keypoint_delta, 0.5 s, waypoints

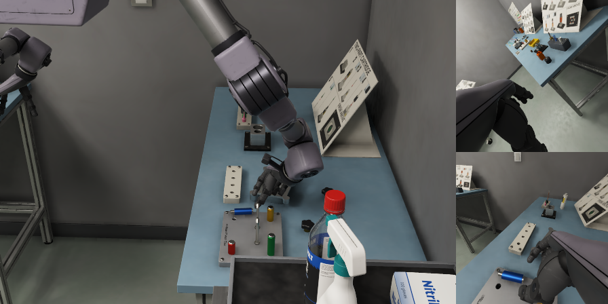R 76 830 1270, -50 87 -3, 6 6 100, 27, tips 15 16 125, 23 72 125, 5 43 74, -11 40 66, -27 37 59. L -668 741 1630, 2 100 -10, 99 -3 -14, 96, tips 15 12 123, 26 -105 124, 5 -106 125, -16 -106 122, -40 -102 103. Base. Camera 898, 0 48 88, 100 0 0

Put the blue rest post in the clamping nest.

R495508501500501504499500493t500505500i499498501m500500500r500500501l500501501 L500500500 B500500500
